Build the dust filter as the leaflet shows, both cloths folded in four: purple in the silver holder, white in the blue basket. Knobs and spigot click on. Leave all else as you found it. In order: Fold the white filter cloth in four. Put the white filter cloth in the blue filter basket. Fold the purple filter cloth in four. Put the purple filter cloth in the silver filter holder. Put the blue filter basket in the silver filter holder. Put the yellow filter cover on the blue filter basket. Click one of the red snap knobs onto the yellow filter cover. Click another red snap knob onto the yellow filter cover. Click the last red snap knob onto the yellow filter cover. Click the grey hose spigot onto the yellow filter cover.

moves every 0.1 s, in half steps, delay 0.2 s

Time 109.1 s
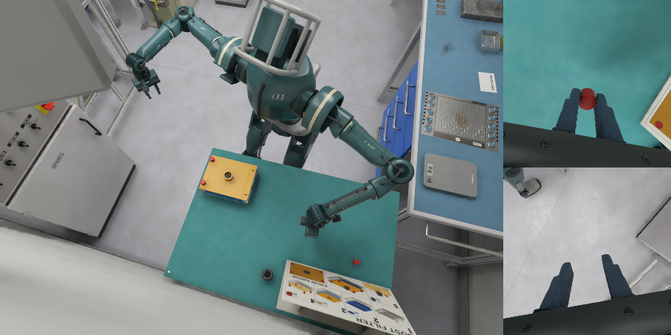C565 R369768484499600501414500450040e420709539 L542791322500600499480499402021e611718350

L422482592
L420482593
L420484596
L419482595
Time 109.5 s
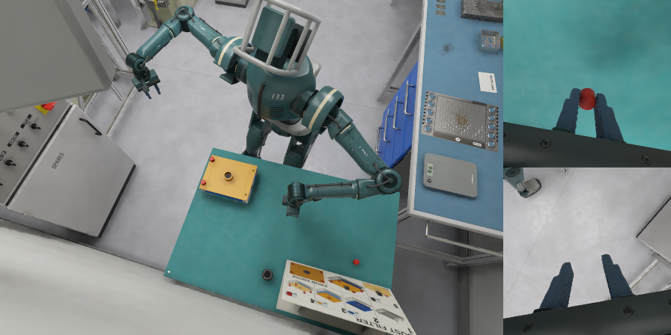C565 R369768484499600501414500450040e420709539 L526787342500600499479499402021e602723344

L419482595
L417482596
L419482595
L419482592e357518491
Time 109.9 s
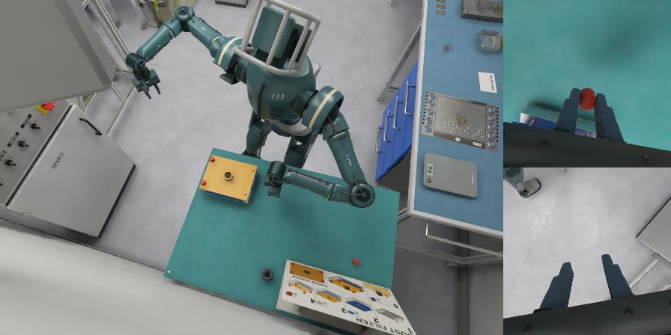C565 R369768484499600501414500450040e420709539 L509784362500600500479499402021e582734336

L424486588e364496496
L429488582e373476501
L446504561e409488509
L473528533e460508510
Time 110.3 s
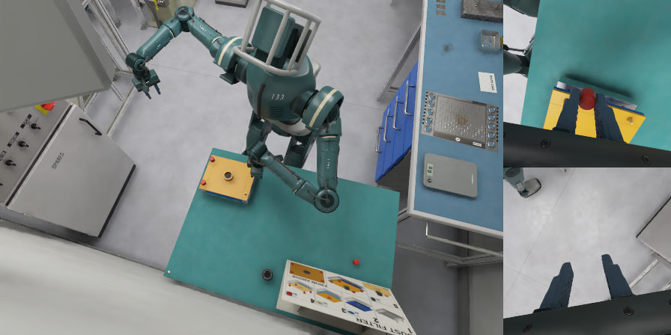C565 R369768484499600501414500450040e420709539 L493780381500600499479499402021e553738334

L493536510e495516506
L500522500
hold
hold
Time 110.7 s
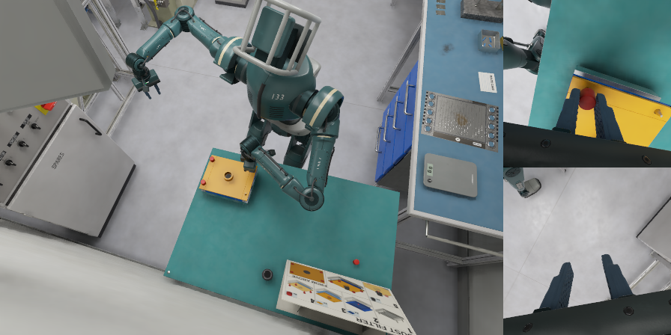C565 R369768484499600501414500450040e420709539 L487785387500600500480500402021e541738336

hold
L501504502
L501510502
L501514502
L500514500
